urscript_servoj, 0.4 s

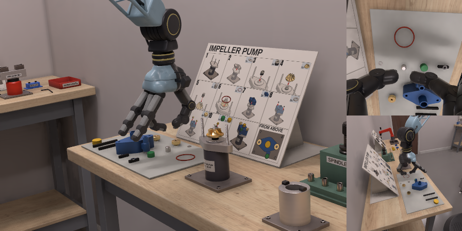R joints 60 68 55 108 103 -52 21, 647 -212 927, 0 0 -100, -96 -27 0, 20, tips 0 -23 158, 30 121 160, 0 20 160, -30 125 157. Torso joints 680. Base. Camera 226 -1651 1334, 28 93 -24, 95 -31 -8
servoj([1.0553, 1.1935, 0.9630, 1.8861, 1.8060, -0.9018, 0.3615])
rq_move(222)
set_thumb([0.000, -0.023, 0.158])
set_index([0.030, 0.121, 0.160])
set_middle([0.000, 0.020, 0.160])
set_ring([-0.030, 0.125, 0.157])
set_torso([0.680])
set_base([0.000, 0.000, 0.0000])

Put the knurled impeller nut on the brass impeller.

servoj([1.0214, 1.2196, 0.9282, 1.8995, 1.7576, -0.8693, 0.4228])
rq_move(221)
set_index([0.030, 0.126, 0.156])
set_middle([0.000, 0.021, 0.160])
set_base([0.000, 0.000, 0.0001])
